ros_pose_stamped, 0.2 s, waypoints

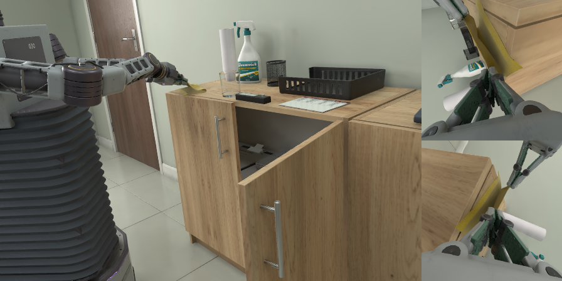R 532 374 855, 34 83 -43, 17 39 90, 2. L 492 530 845, 94 -16 -30, -30 5 -95, 2. Camera 850 -1162 1091, -13 94 -31, 99 11 -11
right_pose: {position: {x: 0.5316, y: 0.3745, z: 0.8550}, orientation: {x: 0.169, y: 0.829, z: 0.524, w: 0.100}}
right_gripper: {position: 0.0016}
left_pose: {position: {x: 0.4920, y: 0.5302, z: 0.8446}, orientation: {x: -0.522, y: 0.615, z: -0.453, w: 0.380}}
left_gripper: {position: 0.0016}

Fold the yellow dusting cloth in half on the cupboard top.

right_pose: {position: {x: 0.5188, y: 0.3692, z: 0.8426}, orientation: {x: 0.166, y: 0.827, z: 0.527, w: 0.104}}
right_gripper: {position: 0.0000}
left_pose: {position: {x: 0.4811, y: 0.5250, z: 0.8336}, orientation: {x: -0.514, y: 0.610, z: -0.460, w: 0.390}}
left_gripper: {position: 0.0000}
